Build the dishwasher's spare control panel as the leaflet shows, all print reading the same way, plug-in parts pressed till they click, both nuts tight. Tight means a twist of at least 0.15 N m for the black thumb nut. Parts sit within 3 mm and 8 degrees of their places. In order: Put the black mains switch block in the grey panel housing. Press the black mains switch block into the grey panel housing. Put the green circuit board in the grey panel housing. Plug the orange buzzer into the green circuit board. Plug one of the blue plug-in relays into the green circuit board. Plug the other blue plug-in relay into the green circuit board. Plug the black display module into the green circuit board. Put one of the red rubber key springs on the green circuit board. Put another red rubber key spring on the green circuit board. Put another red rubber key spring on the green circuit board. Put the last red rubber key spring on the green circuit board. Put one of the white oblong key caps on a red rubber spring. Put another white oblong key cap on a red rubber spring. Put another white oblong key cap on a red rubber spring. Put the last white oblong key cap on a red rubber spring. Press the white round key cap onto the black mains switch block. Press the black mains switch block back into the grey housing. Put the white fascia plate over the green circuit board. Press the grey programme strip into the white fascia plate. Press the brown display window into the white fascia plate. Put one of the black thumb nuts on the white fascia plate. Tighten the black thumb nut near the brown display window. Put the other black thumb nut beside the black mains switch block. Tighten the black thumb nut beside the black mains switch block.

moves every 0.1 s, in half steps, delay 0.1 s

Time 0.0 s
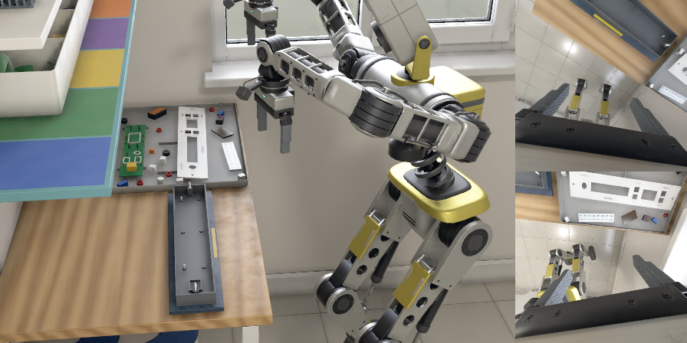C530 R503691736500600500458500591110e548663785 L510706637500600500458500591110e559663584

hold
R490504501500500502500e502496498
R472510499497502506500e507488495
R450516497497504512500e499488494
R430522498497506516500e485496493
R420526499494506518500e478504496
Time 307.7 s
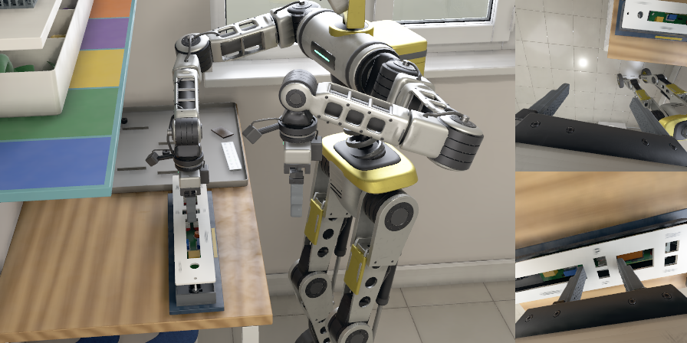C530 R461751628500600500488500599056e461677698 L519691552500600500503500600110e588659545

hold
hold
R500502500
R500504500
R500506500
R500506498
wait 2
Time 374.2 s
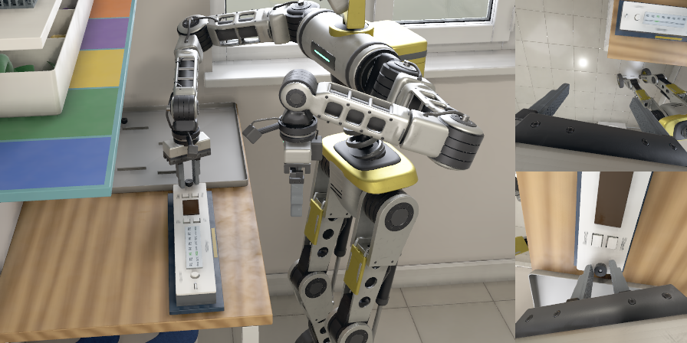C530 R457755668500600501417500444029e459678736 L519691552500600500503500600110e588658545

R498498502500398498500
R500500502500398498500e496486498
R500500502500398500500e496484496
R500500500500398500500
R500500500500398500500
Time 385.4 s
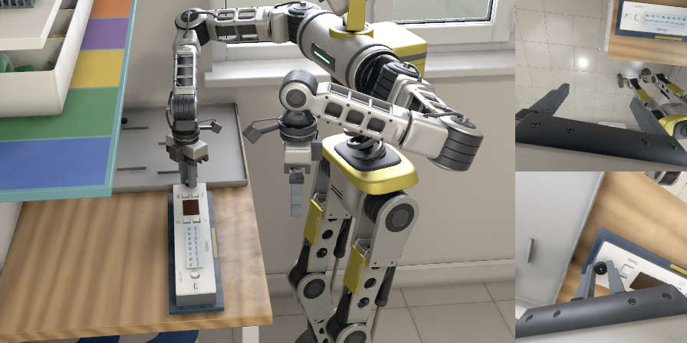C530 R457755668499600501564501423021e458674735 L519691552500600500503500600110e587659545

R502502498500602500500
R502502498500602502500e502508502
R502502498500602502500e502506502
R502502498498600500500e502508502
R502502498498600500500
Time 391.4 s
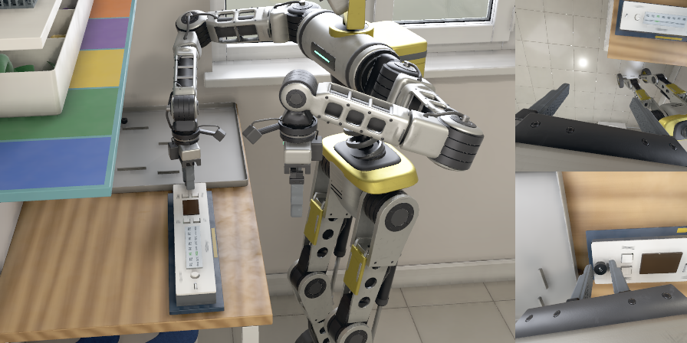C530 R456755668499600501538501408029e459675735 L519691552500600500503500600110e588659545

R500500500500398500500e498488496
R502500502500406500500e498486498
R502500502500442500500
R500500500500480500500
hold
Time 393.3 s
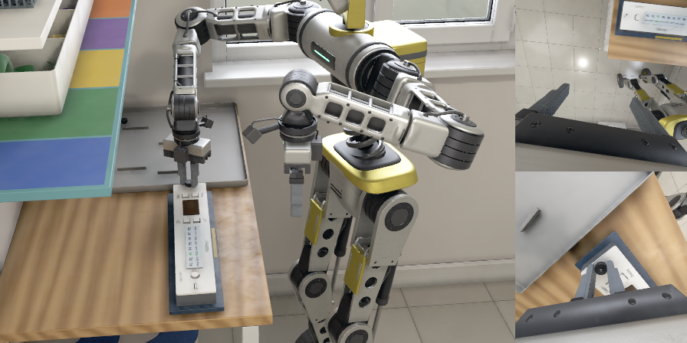C530 R457755668499600501593501462021e458673735 L519691552500600500503500600110e588658545

R500502500500588500500
R500502500500600502500e500506500
R500502498500602502500e500504500
R500502498500602500500e502508502
R500502498500600500500e502510502
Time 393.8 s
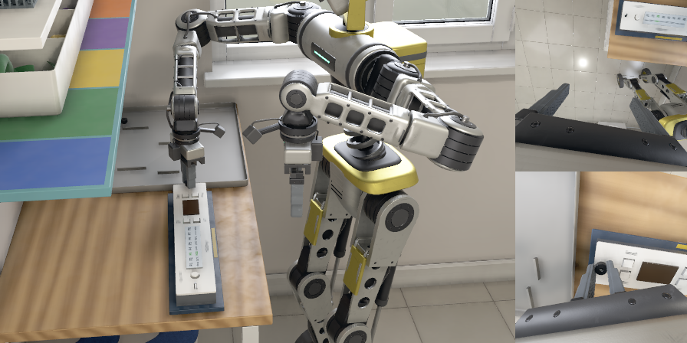C530 R457755668499600501539501408021e458674735 L520691552500600500503500600110e588659545

R500502498500600502500e502510502
R500502498500602502500e502512504
R500502498498602500500e504512504
R500500498498602500500e504510504
R500502498500602502500e502510502
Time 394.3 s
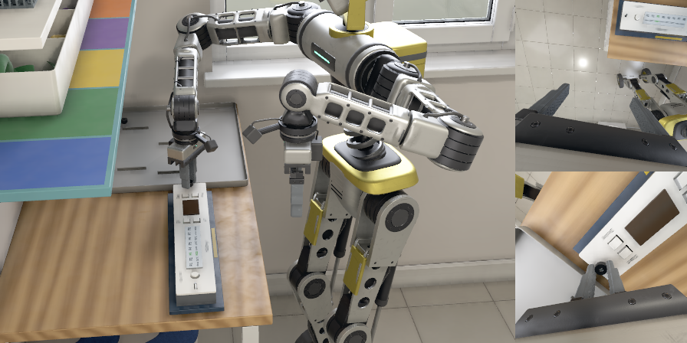C530 R457755668500600501448501415021e459677736 L519691552500600500503500600110e588659545

R500502498500602502500e502512502
R500502498498600502500e504512504
R500502498498600502500e504512504
R500502498500602500500e504514502
R500502498500604500500e502514502
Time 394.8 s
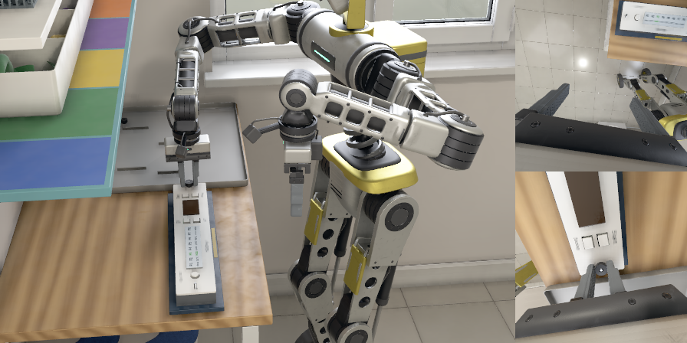C530 R457755668499600501400499502022e460681737 L519691552500600500503500600110e588659545

R500502498500602502500e504512502
R500502500500602500500e504512504
R502500500498602500500e504510504
R502500500500602502500
R502500498500602502500
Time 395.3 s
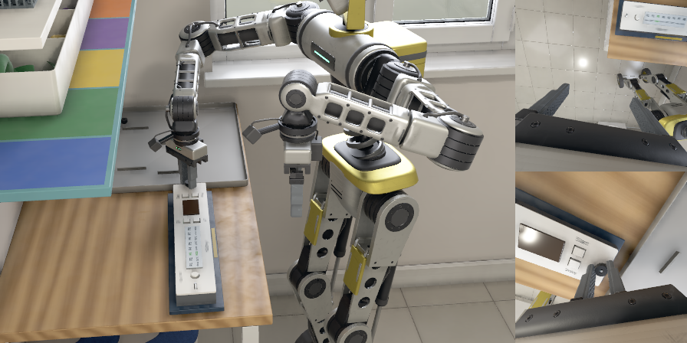C530 R456755668500600501444499583022e461684738 L519691552500600500503500600110e588659545

R502500498500602500500
R502500498498602500500
R502498496500602502500e504508500
R500498498500602502500e502506500
R500498498500600502500e504510502
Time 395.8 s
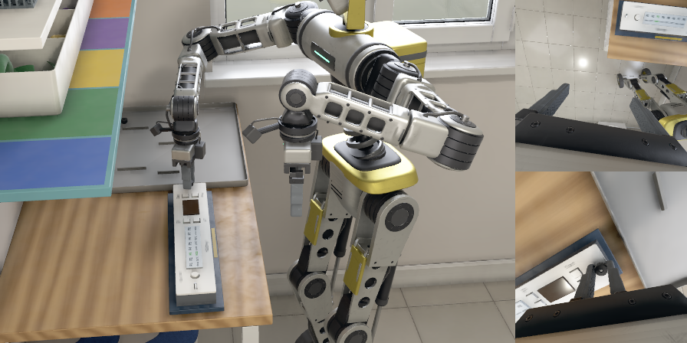C530 R457755669500600501536499593021e462688739 L519691552500600500503500600110e588659545

R500500498500602502500e504514500
R500500498500596502500
R500500498500560500500
hold
hold
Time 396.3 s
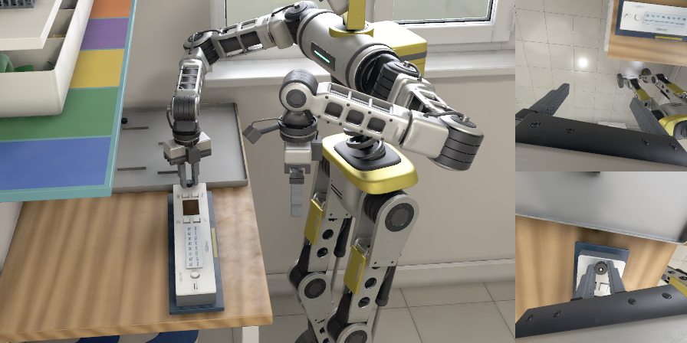C530 R457755668500600501589500546022e463690739 L519691552500600500503500600110e588659545

hold
R498500500498500500504
R498500500498502500500
R498502500500512502500
R500502500500524502500
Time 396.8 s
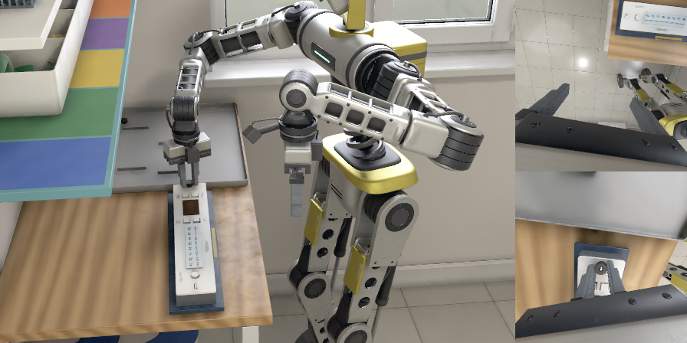C530 R457755668500600501591500542021e463691739 L520691552500600500503500600110e588659545

R500502500500528500500
R500502500500526500500
R500502500500516500500
R500502500500506500500
hold
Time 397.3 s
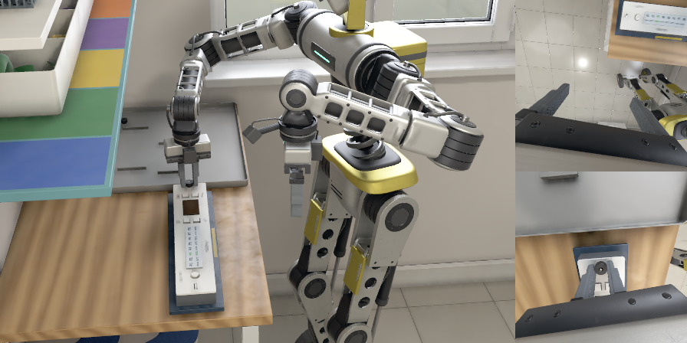C530 R457755668500600501597500525021e464692739 L519691552500600500503500600110e588659545

hold
R500502500500500500492
R500502500500502500500
R500500500500510500500
R500500500500516500500
R500500500500512500500
R500500500500506500500
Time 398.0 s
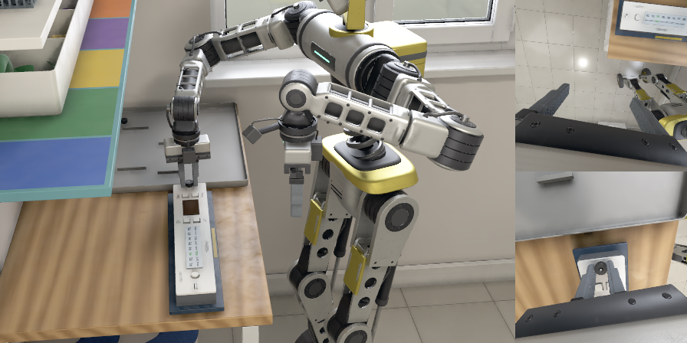C530 R457755668500600501598500518021e464692739 L519691552500600500503500600110e588659545

hold
hold
R500500500500500500514
R500500500500500500508
hold
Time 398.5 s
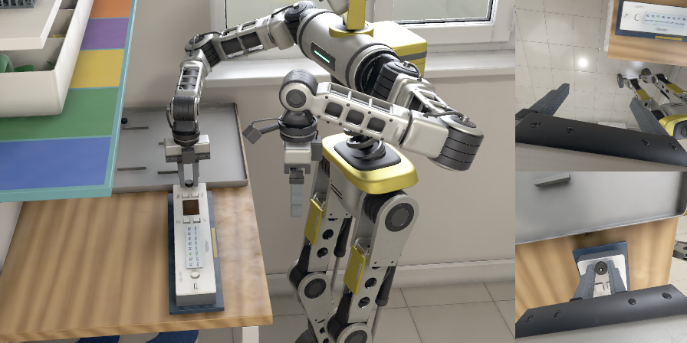C530 R457755668500600501599500517034e464692739 L519691552500600500503500600110e588659545

hold
R500500500500492500500
R500500500500478500500
R500500500500452500500e494486499
R498500500500418500500
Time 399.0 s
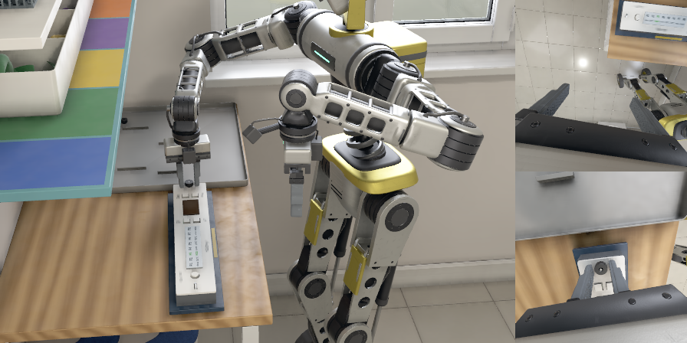C530 R457755668500600501597500524028e464692739 L519691552500600500503500600110e588659545

R498498500500398500500
R500498500500394498500
R500498500500392498500e494482495
R498500500500392500500e492480495
R500500500500392500500
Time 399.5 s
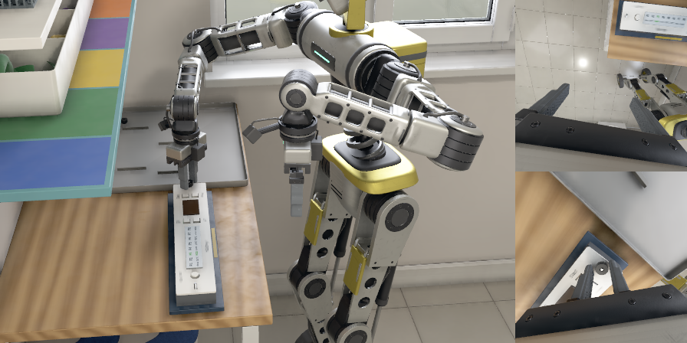C530 R456755668500600501532500595028e462686738 L519691552500600500503500600110e588659545

R502500500502392498500
R500500500502392498500
R500500500500392500500e496484498
R500500500500392500500e496482498
R500502502500392498500e496486498
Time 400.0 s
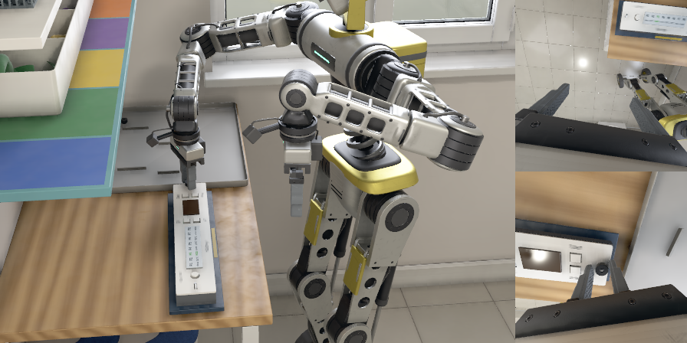C530 R456755668500600501445499583028e461684738 L519691552500600500503500600110e588659545

R500502500500416498500
R500500500500458500500
hold
R500500500
hold
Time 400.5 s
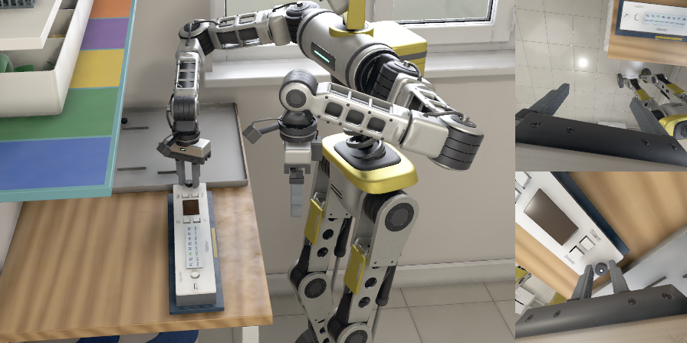C530 R457755668500600501407500538028e460682738 L519691552500600500503500600110e588659545

R500500500500500500471
hold
hold
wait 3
R500500500500512500500
R500500500500530500500
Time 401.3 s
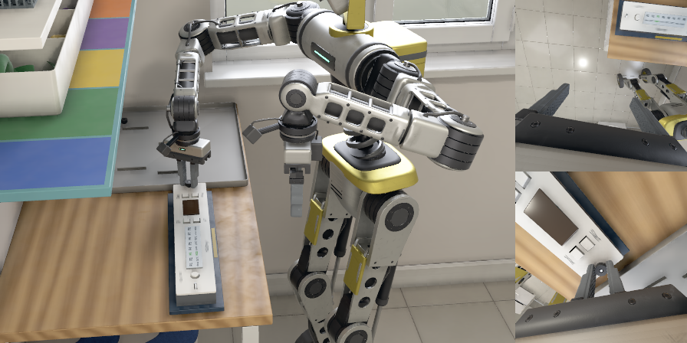C530 R456755668500600501407499538020e460682738 L519691552500600500503500600110e588659545

R500500500500544500500
R498500500500548500500
R498500500500538500500
hold
hold
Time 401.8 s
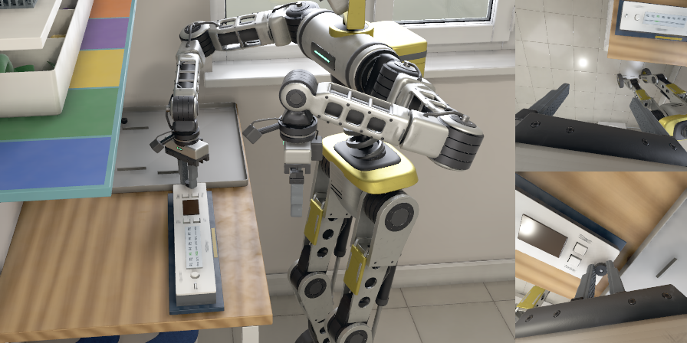C530 R456755668500600501425500567021e461683738 L519691552500600500503500600110e588659545

hold
R500500500500522502500
R500500500500542502500
R500500502500548500500e500500500
R500500502500544500500
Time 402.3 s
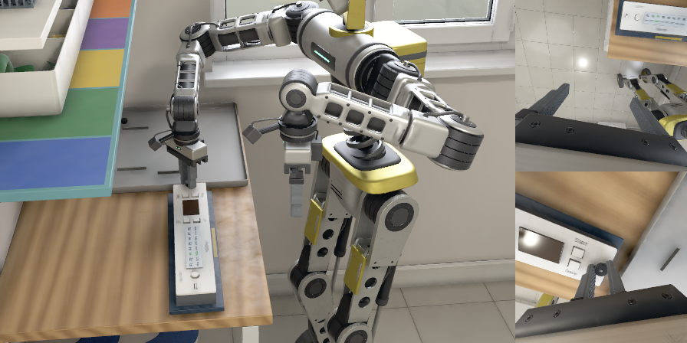C530 R456755668500600501440499580021e461684738 L519691552500600500503500600110e588659545

R500500502500528500500
hold
hold
R498500500500508500500
R498498498500514500500
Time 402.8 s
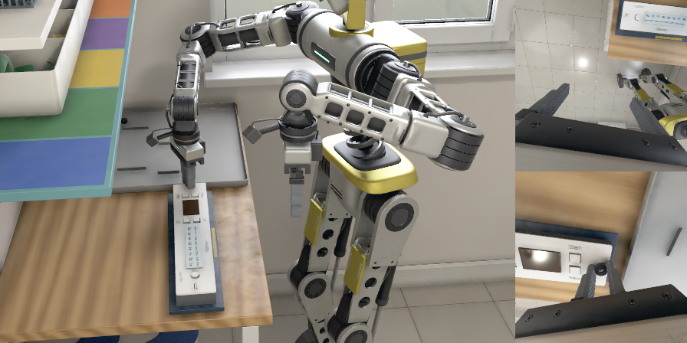C530 R456755668500600501454500589020e461684738 L519691552500600500503500600110e588659545

hold
R500498500500504502500
hold
hold
hold
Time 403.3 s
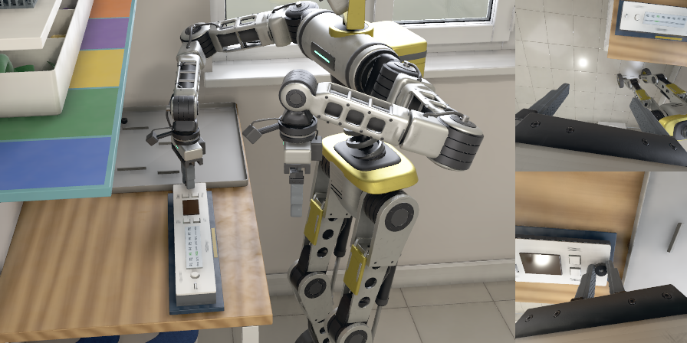C530 R456755668500600501460499592020e461684738 L519691552500600500503500600110e588659545

hold
R500498498
hold
R500496498
hold
hold
R500496498500508500500
R500496498500516500500
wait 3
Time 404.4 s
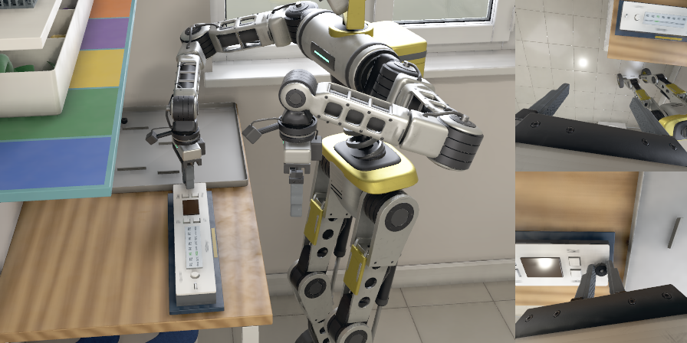C530 R456755668500600501465499594020e461685738 L519691552500600500503500600110e588659545

R502496498500510500500
R502496498500516500500
R502496496500514500500
hold
hold
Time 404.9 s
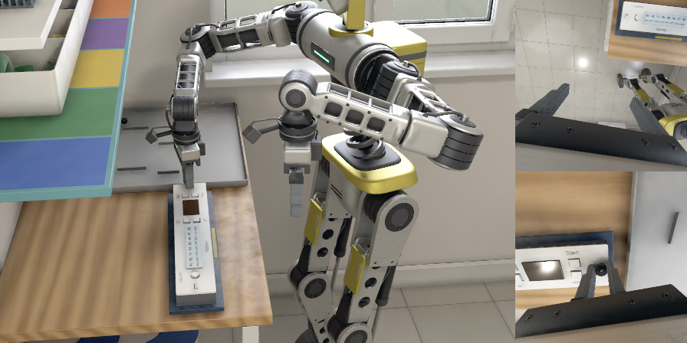C530 R456755668500600501472499596021e461685738 L519691552500600500503500600110e588659545

R502498498500510500500
R502498498500516500500
hold
hold
R502498498498502500514
